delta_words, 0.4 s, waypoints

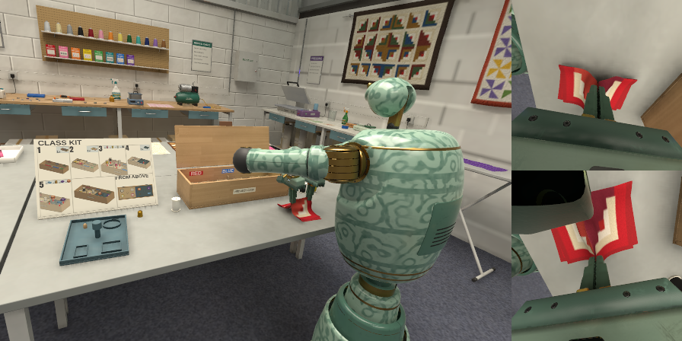R 303 501 1211, -5 100 -2, -52 -1 85, 2. L 220 500 1160, 14 99 9, -52 0 85, 2. Base. Camera 1368, 3 31 95, 99 -10 0

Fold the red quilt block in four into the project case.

R left 1 up 46 away 1 tipaway 0 close 2 L up 46 tipaway 0 close 2 B500500500
